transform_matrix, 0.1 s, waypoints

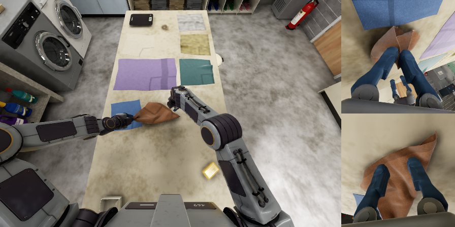R 507 -17 897, 7 11 -99, -81 -58 -12, 26. L 420 222 932, 48 -25 -84, 87 1 50, 1. Base. Head 0 69. Camera 216 0 1529, 36 0 -93, 0 -100 0
right matrix: 0.585 -0.808 0.072 0.507 -0.810 -0.578 0.105 -0.017 -0.044 -0.120 -0.992 0.897; gripper: 0.026
left matrix: 0.117 0.868 0.482 0.420 0.969 0.007 -0.248 0.222 -0.219 0.496 -0.840 0.932; gripper: 0.001
base: 0.000 0.000 0.000
head: 0.002 1.200

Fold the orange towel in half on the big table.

right matrix: 0.726 -0.685 0.063 0.513 -0.688 -0.722 0.073 0.001 -0.005 -0.097 -0.995 0.881
left matrix: 0.118 0.868 0.481 0.420 0.968 0.007 -0.249 0.222 -0.220 0.496 -0.840 0.932; gripper: 0.000
head: 0.018 1.200
